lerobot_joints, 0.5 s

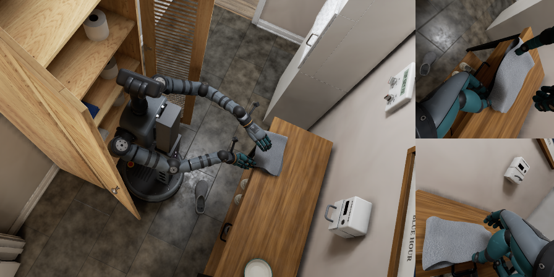R joints -62 35 -138 76 -51 -45 4, -563 -208 912, -50 4 -86, -77 43 47, 81, tips 15 -1 125, 21 94 126, 4 95 125, -13 95 121, -28 96 107. L joints -66 -7 -124 43 -36 -46 123, -564 -106 839, -98 -10 -18, -21 51 84, 2, tips 15 -35 126, 22 -53 126, 4 -52 127, -13 -48 123, -28 -49 109. Torso joints 603. Camera -346 549 2402, 4 -39 -92, -91 -39 13
{"right_j1.pos": -61.7, "right_j2.pos": 35.4, "right_j3.pos": -138.0, "right_j4.pos": 75.7, "right_j5.pos": -50.7, "right_j6.pos": -45.3, "right_j7.pos": 3.9, "right_grip.pos": 84, "right_thumb_x.pos": 14.9, "right_thumb_y.pos": -1.1, "right_thumb_z.pos": 124.7, "right_index_x.pos": 21.1, "right_index_y.pos": 94.4, "right_index_z.pos": 125.7, "right_middle_x.pos": 3.8, "right_middle_y.pos": 94.9, "right_middle_z.pos": 125.5, "right_ring_x.pos": -12.8, "right_ring_y.pos": 95.1, "right_ring_z.pos": 121.5, "right_little_x.pos": -27.5, "right_little_y.pos": 95.7, "right_little_z.pos": 106.7, "left_j1.pos": -66.3, "left_j2.pos": -6.9, "left_j3.pos": -124.3, "left_j4.pos": 43.1, "left_j5.pos": -36.5, "left_j6.pos": -46.1, "left_j7.pos": 123.3, "left_grip.pos": 2, "left_thumb_x.pos": 14.6, "left_thumb_y.pos": -35.2, "left_thumb_z.pos": 125.7, "left_index_x.pos": 21.7, "left_index_y.pos": -52.8, "left_index_z.pos": 126.3, "left_middle_x.pos": 4.1, "left_middle_y.pos": -52.2, "left_middle_z.pos": 126.6, "left_ring_x.pos": -13.2, "left_ring_y.pos": -47.7, "left_ring_z.pos": 122.6, "left_little_x.pos": -27.9, "left_little_y.pos": -49.3, "left_little_z.pos": 109.4, "t1.pos": 602.9}

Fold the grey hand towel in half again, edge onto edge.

{"right_j1.pos": -63.1, "right_j2.pos": 33.3, "right_j3.pos": -138.7, "right_j4.pos": 72.1, "right_j5.pos": -53.3, "right_j6.pos": -44.6, "right_j7.pos": -3.1, "right_grip.pos": 86, "right_thumb_x.pos": 14.9, "right_thumb_y.pos": -2.0, "right_thumb_z.pos": 124.7, "right_index_x.pos": 21.1, "right_index_y.pos": 96.2, "right_index_z.pos": 125.8, "right_middle_x.pos": 3.8, "right_middle_y.pos": 96.1, "right_middle_z.pos": 125.5, "right_ring_x.pos": -12.8, "right_ring_y.pos": 96.7, "right_ring_z.pos": 121.4, "right_little_x.pos": -27.5, "right_little_y.pos": 96.5, "right_little_z.pos": 106.7, "left_j1.pos": -66.2, "left_j2.pos": -6.9, "left_j3.pos": -124.2, "left_j4.pos": 43.0, "left_j5.pos": -36.5, "left_j6.pos": -45.9, "left_j7.pos": 123.3, "left_grip.pos": 0, "left_thumb_x.pos": 16.5, "left_thumb_y.pos": -55.9, "left_thumb_z.pos": 118.7, "left_index_x.pos": 20.1, "left_index_y.pos": -40.3, "left_index_z.pos": 121.4, "left_middle_x.pos": 3.9, "left_middle_y.pos": -46.3, "left_middle_z.pos": 123.4, "left_ring_x.pos": -12.9, "left_ring_y.pos": -47.3, "left_ring_z.pos": 122.0, "left_little_x.pos": -27.9, "left_little_y.pos": -49.6, "left_little_z.pos": 109.4, "t1.pos": 604.0}
